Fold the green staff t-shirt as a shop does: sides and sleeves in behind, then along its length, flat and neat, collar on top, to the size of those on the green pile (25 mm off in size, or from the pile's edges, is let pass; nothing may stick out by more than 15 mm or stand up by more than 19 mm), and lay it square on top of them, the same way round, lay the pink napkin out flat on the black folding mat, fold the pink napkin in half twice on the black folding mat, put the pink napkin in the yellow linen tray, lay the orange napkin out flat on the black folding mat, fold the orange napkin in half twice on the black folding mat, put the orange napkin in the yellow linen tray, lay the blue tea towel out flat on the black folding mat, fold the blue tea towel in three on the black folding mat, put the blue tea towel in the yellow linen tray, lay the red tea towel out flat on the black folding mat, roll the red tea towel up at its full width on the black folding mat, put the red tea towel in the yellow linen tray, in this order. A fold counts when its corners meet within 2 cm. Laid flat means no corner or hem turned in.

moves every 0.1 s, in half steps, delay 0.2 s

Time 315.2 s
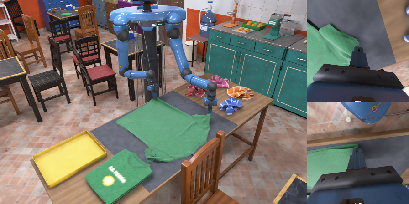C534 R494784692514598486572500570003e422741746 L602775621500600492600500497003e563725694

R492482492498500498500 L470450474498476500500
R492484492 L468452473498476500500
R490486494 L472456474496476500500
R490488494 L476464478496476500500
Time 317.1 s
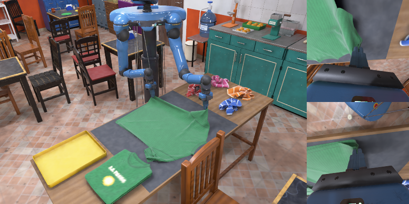C534 R490777688515597484572500570003e421741746 L591757609505599487593500538003e558722687

B529469500
B529468500
B525472500
B518480500
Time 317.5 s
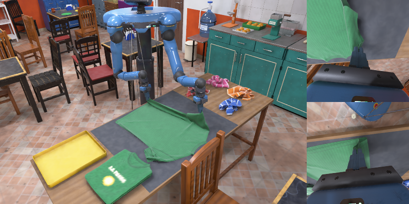C534 R476778676516597484572500570003e410741736 L577757597506599488593500538003e547722677

B509490500
hold
hold
hold
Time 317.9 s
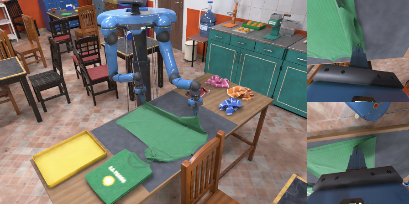C534 R468778669516597484572499570003e400741728 L569757590506599488593499538003e537722669

hold
hold
hold
hold
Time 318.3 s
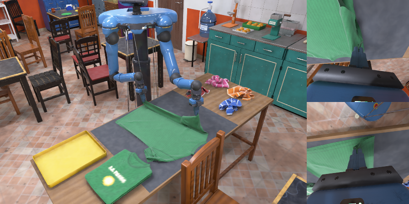C534 R470777670515597484572500570003e400741728 L571757591505599487593500538003e538722669

hold
hold
hold
hold
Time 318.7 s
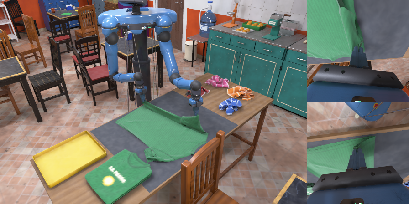C534 R469777670516597484572500570003e400741728 L570757591505599487593500538003e537722669

hold
L498500498496490502500
R500500500 L494500494494480504500
L490500488492476504500
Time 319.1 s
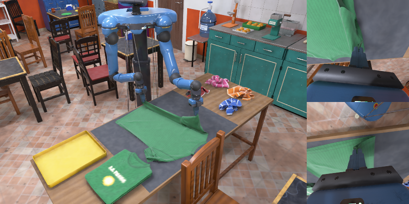C534 R469777670516597484572500570003e400741728 L570757591505599487592500539003e537722669

R498500498502500502500 L484500480492476504500
R498500496 L480500476492476504500
R498500494 L476500472492476504500
R498502494 L472502470492476504500
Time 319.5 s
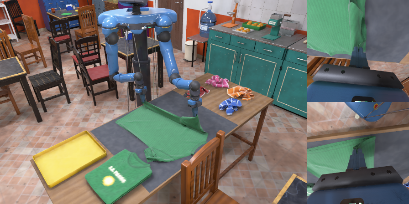C534 R469778670515598485572500570003e401741728 L567757588505598482584506554003e536723669

R498502494 L469502467492476504500
R498502494502500500500 L469502465490476504500
R498502494 L467504465490476504500
R496502496 L467504465492476506500
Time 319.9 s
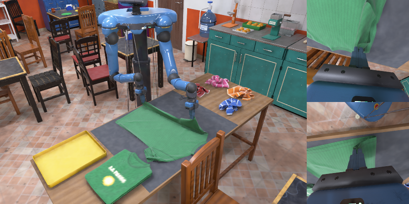C534 R469778668515598485572500570003e401741728 L561758581506597478572512568003e534722667

R496502496500500502500 L469504465492476506500
R496504496 L470504470492476504500
R498504496 L470506472492476504500
R496504496502500500500 L470508472490476506500
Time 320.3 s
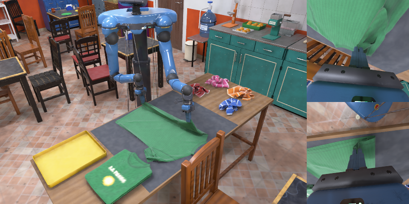C534 R468779667514598486572500570003e402741727 L554759573507596473558519580003e531721665

R496504496 L472512472490476506500
R496504498502500502500 L472518472492478508500
R496504498 L470522472492478508500
R496506498 L470526472490476508500
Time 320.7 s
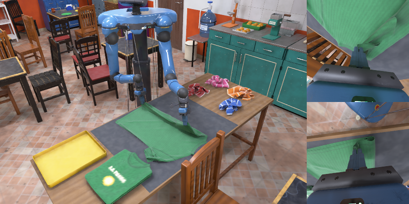C534 R467780666514598487572499570003e403741727 L547761567508594468541526587003e528720663

R496508498 L470530472490476506500
R494508498502500502500 L474530474490476506500
R494508498 L476530476490478508500
R496508498 L478530480492478508500
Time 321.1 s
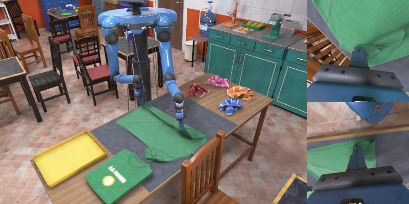C534 R466781666513598488572500570003e403741727 L541768560509593464523534591003e525719661

R498508498502500502500 L480530482492478508500
R496508496 L484530484492482506500
R496508496 L488530486494486504500
R496510496 L488528488496488504500
